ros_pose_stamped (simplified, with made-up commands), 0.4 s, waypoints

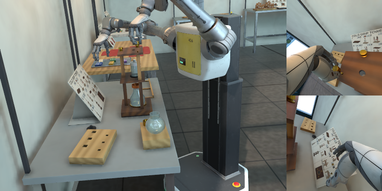R 441 -520 315, 0 0 -100, 92 39 0, 89, tips 10 -1 133, 26 104 135, 7 104 135, -11 44 71. L 344 -182 446, 0 0 -100, -94 -33 0, 17, tips 16 -33 134, 26 -66 135, 6 -66 135, -11 -46 60. Base. Camera 1035 1279 727, -41 -84 -35, -89 46 -7
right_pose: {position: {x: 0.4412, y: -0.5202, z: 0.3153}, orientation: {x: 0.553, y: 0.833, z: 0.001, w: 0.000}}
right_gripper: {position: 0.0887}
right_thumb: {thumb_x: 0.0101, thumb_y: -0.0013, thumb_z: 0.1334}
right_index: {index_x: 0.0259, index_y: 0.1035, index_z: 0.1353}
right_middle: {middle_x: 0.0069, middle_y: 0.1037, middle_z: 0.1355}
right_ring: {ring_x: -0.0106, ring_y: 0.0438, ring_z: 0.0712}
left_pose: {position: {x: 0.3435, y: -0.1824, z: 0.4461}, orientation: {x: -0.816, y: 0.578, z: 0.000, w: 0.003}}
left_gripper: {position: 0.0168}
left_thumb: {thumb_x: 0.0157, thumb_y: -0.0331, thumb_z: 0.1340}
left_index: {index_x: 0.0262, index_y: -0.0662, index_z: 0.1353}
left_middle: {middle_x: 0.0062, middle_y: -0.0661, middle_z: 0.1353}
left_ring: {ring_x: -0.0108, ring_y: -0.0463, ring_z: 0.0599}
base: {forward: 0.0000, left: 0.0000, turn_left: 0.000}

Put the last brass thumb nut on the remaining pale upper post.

right_pose: {position: {x: 0.4409, y: -0.5202, z: 0.3155}, orientation: {x: 0.553, y: 0.833, z: 0.000, w: 0.000}}
right_gripper: {position: 0.0889}
right_thumb: {thumb_x: 0.0104, thumb_y: -0.0013, thumb_z: 0.1334}
right_index: {index_x: 0.0263, index_y: 0.1036, index_z: 0.1353}
right_middle: {middle_x: 0.0068, middle_y: 0.1041, middle_z: 0.1354}
right_ring: {ring_x: -0.0107, ring_y: 0.0438, ring_z: 0.0713}
left_pose: {position: {x: 0.3444, y: -0.1812, z: 0.4212}, orientation: {x: -0.816, y: 0.578, z: 0.000, w: 0.003}}
left_gripper: {position: 0.0023}
left_thumb: {thumb_x: 0.0137, thumb_y: -0.0491, thumb_z: 0.1291}
left_index: {index_x: 0.0244, index_y: -0.0571, index_z: 0.1325}
left_middle: {middle_x: 0.0061, middle_y: -0.0591, middle_z: 0.1326}
left_ring: {ring_x: -0.0108, ring_y: -0.0461, ring_z: 0.0603}
base: {forward: 0.0001, left: 0.0002, turn_left: 0.000}
